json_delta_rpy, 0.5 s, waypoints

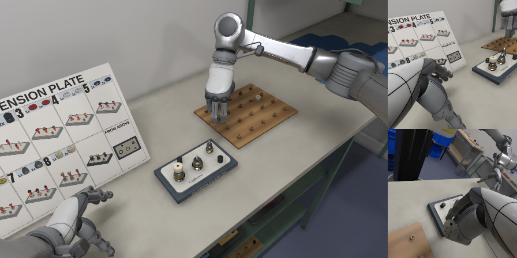R 575 -274 115, 1 -1 -100, -47 88 -1, 16, tips 16 33 134, 25 63 135, 7 66 135, -11 45 63. L 532 127 78, -6 -45 -89, -91 40 -14, 104, tips 9 10 133, 25 -112 135, 6 -113 135, -11 -113 131. Base. Camera 189 160 601, 56 -47 -68, -67 -74 -4

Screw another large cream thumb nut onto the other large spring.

{"right": {"position": {"x": -12.3, "y": 45.8, "z": 1.9}, "rotation": {"roll": -0.8, "pitch": -0.1, "yaw": 18.1}, "grip": 0.01, "thumb": {"thumb_x": -3.0, "thumb_y": 6.2, "thumb_z": -1.7}, "index": {"index_x": -0.2, "index_y": -0.6, "index_z": -0.2}, "middle": {"middle_x": -0.2, "middle_y": -5.6, "middle_z": -2.0}, "ring": {"ring_x": 0.0, "ring_y": 0.0, "ring_z": 0.1}}, "left": {"position": {"x": 0.1, "y": 0.1, "z": 0.2}, "rotation": {"roll": -0.1, "pitch": 0.0, "yaw": 0.0}}}
